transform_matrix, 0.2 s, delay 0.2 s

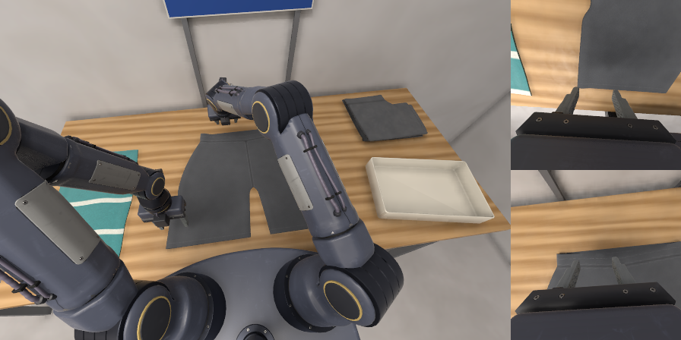R 691 15 123, 44 -1 -90, -1 -100 1, 60. L 299 206 107, -10 0 -99, -1 -100 0, 62. Base. Head -8 58. Camera 42 -8 778, 52 -7 -85, -14 -99 0
right matrix: 0.899 -0.014 0.438 0.691 -0.009 -1.000 -0.012 0.015 0.438 0.007 -0.899 0.123; gripper: 0.060
left matrix: 0.995 -0.006 -0.101 0.299 -0.007 -1.000 -0.003 0.206 -0.101 0.003 -0.995 0.107; gripper: 0.062
base: 0.000 0.000 0.000
head: -0.139 1.012

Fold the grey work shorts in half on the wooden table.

right matrix: 0.898 -0.012 0.440 0.701 -0.009 -1.000 -0.009 0.053 0.440 0.005 -0.898 0.101
left matrix: 0.995 -0.007 -0.100 0.295 -0.007 -1.000 -0.003 0.214 -0.100 0.003 -0.995 0.088; gripper: 0.065
